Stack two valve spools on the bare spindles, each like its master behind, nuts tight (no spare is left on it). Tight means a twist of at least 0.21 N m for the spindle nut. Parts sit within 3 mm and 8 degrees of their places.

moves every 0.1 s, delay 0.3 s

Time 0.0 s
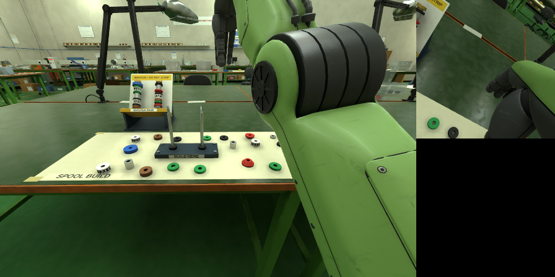C527 R504502362500600500505500600096t515488623i521606624m504606625r487607622e521507290 E503527

hold
Rm500498500
Ri498500500m500481499r500489501
Ri496500500m500456485r500458494
Ri495500500m502444462r502436467
Rm502458456r503448447
Ri498500500m502481468r502476456
Rr501496478
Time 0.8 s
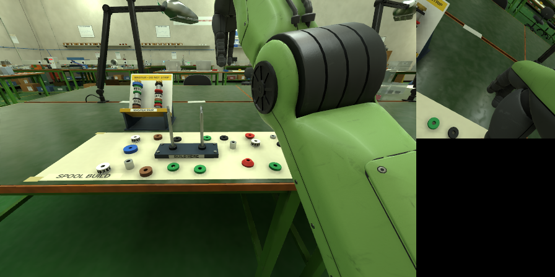C527 R504502362500600500505500600081t515488623i517606624m504562610r488564614e521507290 E503527

Rm500499494r500499493
Rt500501500i499499500m500500495r500500495
R505507507t500509501i499491501r500501496
R512517517499499500500t500513501i500489501
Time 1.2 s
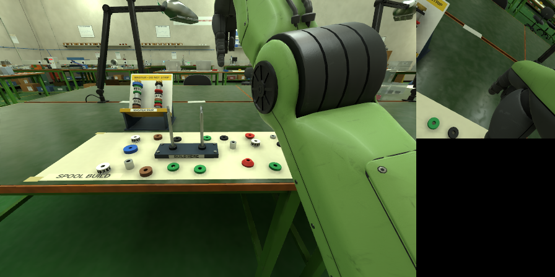C527 R504502362500600500505500600072t515488623i516605624m506543578r490539570e521507290 E503527

R520529527498498500500t500514499i500485496
R525536531498498501500t500512494i500487491
R527539531498499501500t500513486i501486483
R528539530498499500500t500511484i501489486
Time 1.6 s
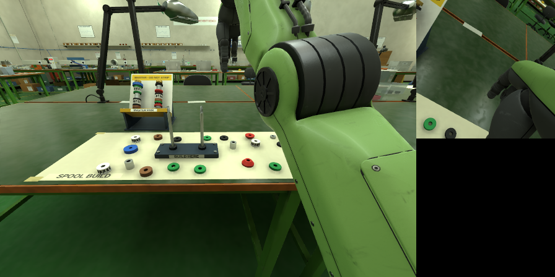C527 R508509368500600498503502600053t515500624i515592625m506543574r490540566e523510294 E503527

R528539527498499499500t501510488i501497492
R527541524498499499500i500497498
R527542521498499499500i500498500
R527543519498499499500t500501500i501496500
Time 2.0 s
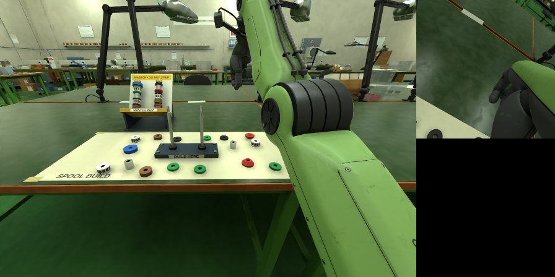C527 R519524380500600496502504600031t516514610i516577608m506543574r490540566e529519301 E503527

R525539516499499499500t500504499i501494498m500500498r500500498
R523535513499499499500t500501500i500499500m501500500r501500500
R516523508499500499500i499501500m500500501r500500501
R507509503m500500501r500500501
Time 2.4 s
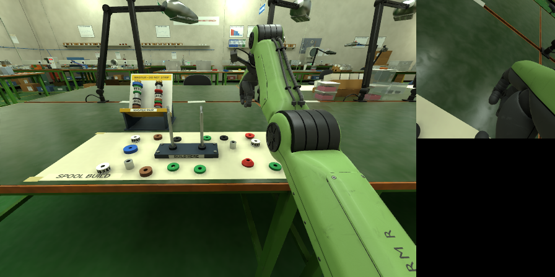C527 R532545389501600492500508600025t516519607i517573607m506543574r490540566e537535309 E503527

R501501501t500499500
hold
hold
hold
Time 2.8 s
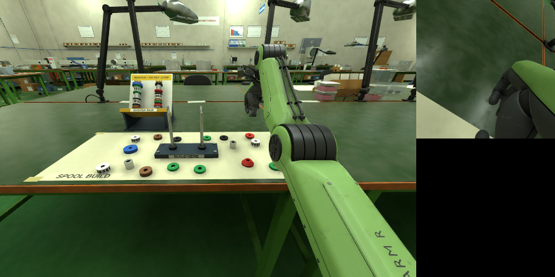C527 R536551391502600491500509600024t516520607i516574607m506543574r490540566e539539310 E503527

R500498499
R500495500e500496500
R500491500e500491500
R500487500e500487500
R500483500e500482500
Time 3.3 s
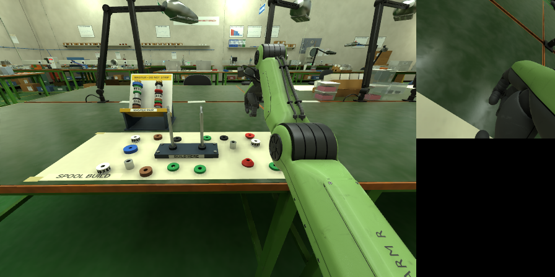C527 R536551391502600491500509600025t516519606i516574607m506543574r490540566e539538310 E503527

R500478500e500476499
R500474500e500470497
R500474500e500470497
R500478500e500477499
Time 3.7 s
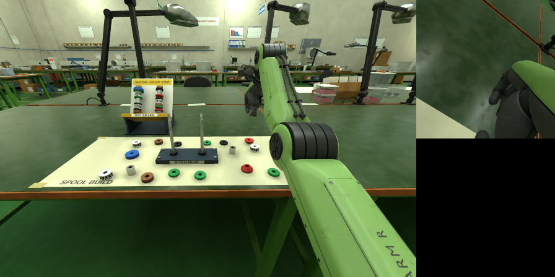C527 R536550391502600491500509600025t516519606i516574607m506543574r490540566e539537309 E503527

R500481500e500480500
R500482500e500481500
R500481500e500482500
R500482500e500483501
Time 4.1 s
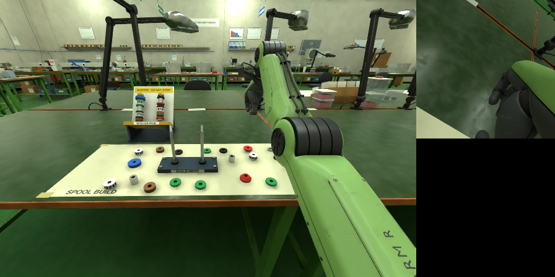C527 R536549391502600491500509600025t516519606i516574607m506543574r490540566e539535309 E503527

R500482500e500483501
R500482500e500482501
R500481500e500482500
R499482500e500482500
